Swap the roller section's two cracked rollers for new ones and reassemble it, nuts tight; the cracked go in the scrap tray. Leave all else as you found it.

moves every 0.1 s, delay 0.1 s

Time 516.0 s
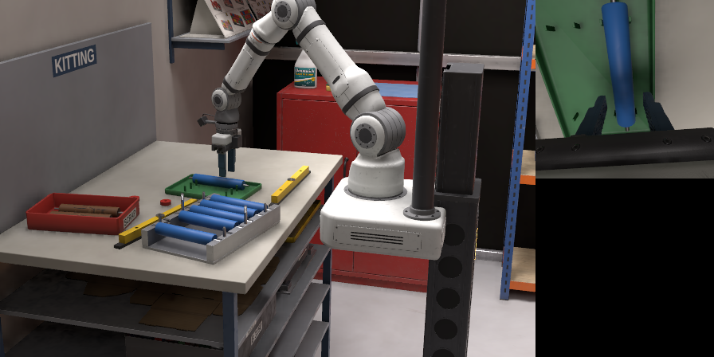C516 R466674840500600500542500591048e514546801

R500517500
R501515500
R500509500
hold
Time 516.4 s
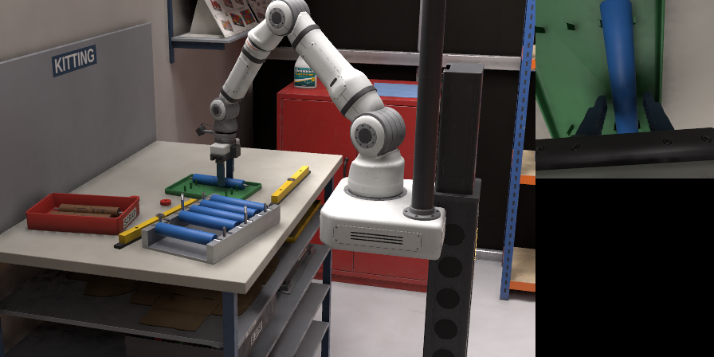C516 R466681840500600500542500591048e511550803

R500500500
R501500500500500500470
hold
hold
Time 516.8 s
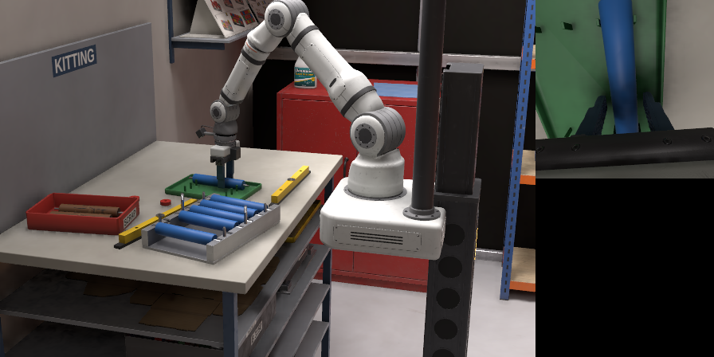C516 R466682840500600500542500591048e511551803

hold
hold
hold
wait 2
R500487500
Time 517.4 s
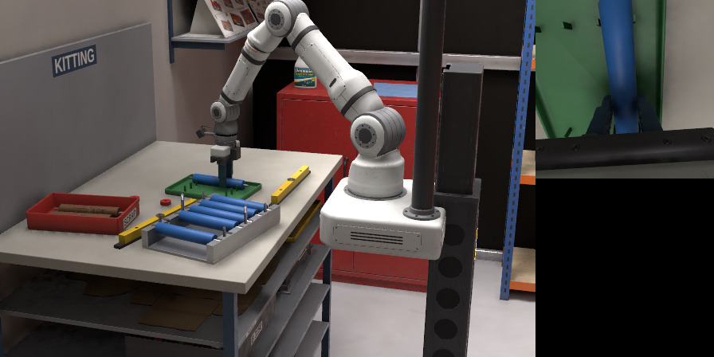C516 R466682840500600500542500591031e511551803

R500474500
R500458500
R500450498
R499446493
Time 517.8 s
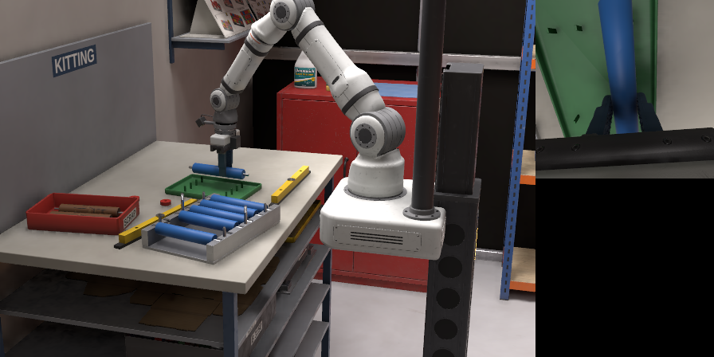C516 R466671840500600500542500591031e514546800

R499450485
R498461470500501500500
R497474455
R496487441500501500500
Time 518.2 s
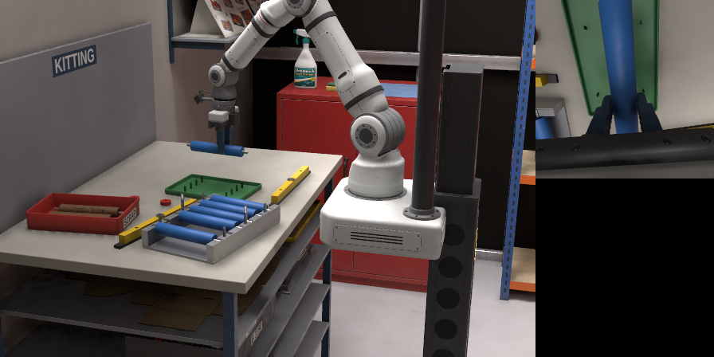C516 R465653831500600500542500591031e522536791

R496495434499502500500
R496499432499502500500
R496500431499502500500
R496500431
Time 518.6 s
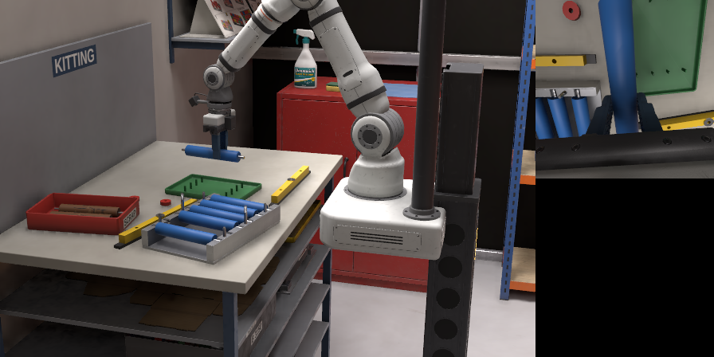C516 R464651806500600501544499590031e525530778

R496500430499502500500
R496500431
R496500431499502500500
R496500431
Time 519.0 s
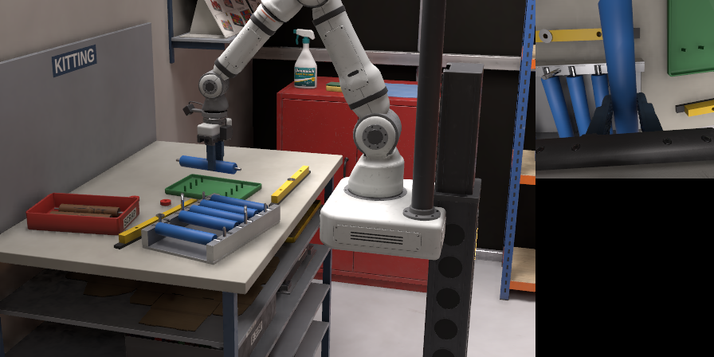C516 R462651782500600501546499589031e526527766

R496500430499502500500
R496500430
R496500431499502500500
R496500434
